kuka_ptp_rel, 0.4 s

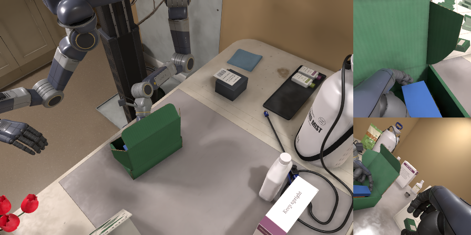R joints 102 47 -31 75 98 -115 -72, 274 -522 1000, 37 29 -88, 70 55 47, 31, tips 15 24 125, 21 70 126, 4 69 125, -13 70 121, -28 72 109. L joints -38 18 -31 83 -21 -58 89, 365 -233 811, 2 -57 -82, -100 -2 -1, 96, tips 15 9 124, 24 -102 125, 6 -102 126, -10 -40 64, -22 -40 56. Torso joints 579. Base. Camera 981 -417 1719, -55 34 -76, 59 81 -6

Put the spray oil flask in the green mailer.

R: GRIP(30.8)
L: PTP_REL {A1 0.15, A2 0.50, A3 0.49, A4 7.34, A5 1.70, A6 -7.36, A7 -3.19}
L: GRIP(96.0)
L: SET_ring({ring_x 0.1, ring_y 0.6, ring_z 1.9})
L: SET_little({little_x 0.2, little_y 0.2, little_z 3.5})
